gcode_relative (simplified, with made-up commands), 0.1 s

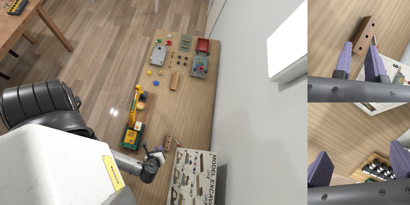R 60 -240 210, -1 -1 -100, 2 -100 1, 94. L 230 64 109, 55 36 -75, 83 -31 46, 24. Base. Head 61 69. Camera 187 48 937, 18 31 -93, 87 -49 0

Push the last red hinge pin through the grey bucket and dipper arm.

T2 G91 G1 X24.6 Y0.0 Z-10.5 A-5.4 B4.9 C2.4 S24.4
